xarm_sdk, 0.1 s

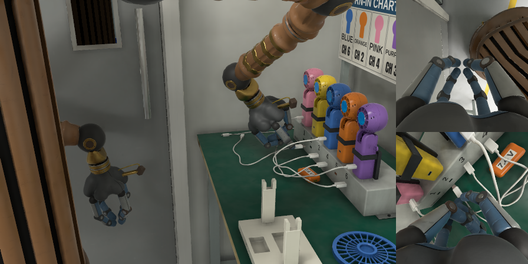R 706 51 852, 52 -28 -80, -71 38 -60, 0, tips 0 35 114, 9 -1 177, -1 -8 139, -11 -1 178. L 205 281 670, 16 0 -99, 34 -94 6, 16, tips 0 18 179, 18 0 178, 0 -18 179, -17 0 178. Base. Camera -193 -755 1386, 52 76 -38, 81 -58 -4
right.set_servo_cartesian([706.5, 51.0, 852.2, -143.5, -0.1, -118.0])
right.set_gripper_position(0)
right.move_thumb(0.0, 34.6, 114.2)
right.move_index(9.3, -1.5, 176.8)
right.move_middle(-0.5, -7.6, 139.0)
right.move_ring(-10.5, -1.1, 177.9)
left.set_servo_cartesian([204.7, 280.7, 670.4, 176.8, -8.4, 20.2])
left.set_gripper_position(69)
left.move_thumb(0.0, 17.5, 178.5)
left.move_index(17.5, 0.0, 178.5)
left.move_middle(0.0, -17.9, 178.9)
left.move_ring(-17.4, 0.0, 178.3)
base.move(0.0, 0.0, 0.0)

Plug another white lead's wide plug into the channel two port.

right.set_servo_cartesian([706.4, 50.9, 852.0, -143.5, -0.1, -118.1])
right.move_thumb(0.0, 33.9, 119.0)
right.move_index(-2.9, -1.1, 169.1)
right.move_middle(0.5, -13.2, 130.0)
right.move_ring(1.0, -0.7, 170.8)
left.set_servo_cartesian([204.8, 280.9, 670.3, 176.8, -8.5, 20.2])
left.set_gripper_position(68)
left.move_thumb(0.0, 17.4, 178.5)
left.move_index(17.8, 0.0, 178.6)
left.move_middle(0.0, -17.8, 178.6)
left.move_ring(-17.7, 0.0, 178.4)
